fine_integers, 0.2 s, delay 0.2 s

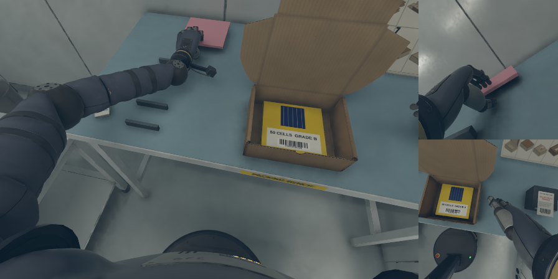R 361 -357 996, -35 51 -79, 81 -26 -52, 30, tips 56 104 75, 27 144 97, 4 153 102, -17 145 98, -40 122 85. L 798 127 833, 74 -8 -67, -67 6 -74, 36, tips 15 -21 124, 21 -72 125, 4 -72 125, -13 -73 121, -28 -75 110. Base. Head 7 58. Camera 118 8 1298, 52 6 -85, 12 -99 0
36077,-35739,99605,-20806,-13461,203,2950,5570,10385,7453,2672,14355,9703,428,15315,10174,-1745,14509,9761,-3978,12239,8525,79821,12736,83253,-16560,18210,-8151,3569,1485,-2141,12440,2098,-7214,12540,391,-7206,12532,-1265,-7284,12131,-2800,-7462,10952,0,0,0,1188,10185

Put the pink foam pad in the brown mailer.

36032,-35727,99600,-20798,-13460,203,2927,5503,10329,7454,2664,14329,9724,418,15306,10256,-1766,14429,9848,-3974,12180,8560,83127,12425,83180,-16555,18182,-8161,3525,1504,-2200,12456,2096,-7183,12551,389,-7201,12535,-1267,-7278,12134,-2790,-7411,10944,0,0,2,1188,10185
